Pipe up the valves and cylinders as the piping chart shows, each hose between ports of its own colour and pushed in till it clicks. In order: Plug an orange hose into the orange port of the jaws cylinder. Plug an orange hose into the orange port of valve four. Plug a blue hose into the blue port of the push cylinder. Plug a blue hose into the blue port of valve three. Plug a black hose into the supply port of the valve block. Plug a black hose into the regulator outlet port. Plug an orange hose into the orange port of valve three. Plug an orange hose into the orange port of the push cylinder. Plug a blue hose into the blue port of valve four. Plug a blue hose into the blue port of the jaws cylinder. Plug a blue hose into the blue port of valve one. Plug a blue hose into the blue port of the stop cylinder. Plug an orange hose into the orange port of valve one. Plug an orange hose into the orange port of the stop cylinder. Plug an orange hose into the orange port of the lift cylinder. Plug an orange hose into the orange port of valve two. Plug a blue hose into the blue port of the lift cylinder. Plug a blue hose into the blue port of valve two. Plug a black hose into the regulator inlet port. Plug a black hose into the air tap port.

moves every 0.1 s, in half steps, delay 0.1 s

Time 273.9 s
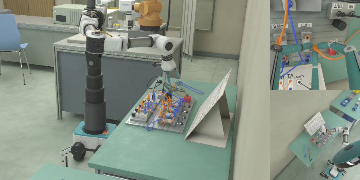C521 R557669696521596519571471565011t500487698i510506699m491505699e452593664

hold
Rt500503499i494496498m506496498
hold
hold
hold
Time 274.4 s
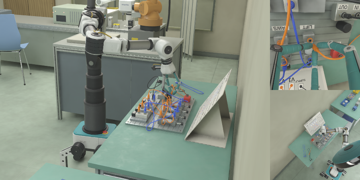C521 R557672696521596519571471565011t500487698i510505699m491504699e451593664

hold
hold
hold
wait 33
R498506504
R498516507
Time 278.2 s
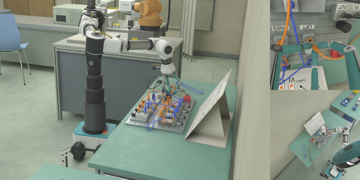C521 R557672696521596519571471565010t500487698i511505699m491504699e451593664

R498518507
R498514504
hold
hold
R500500503
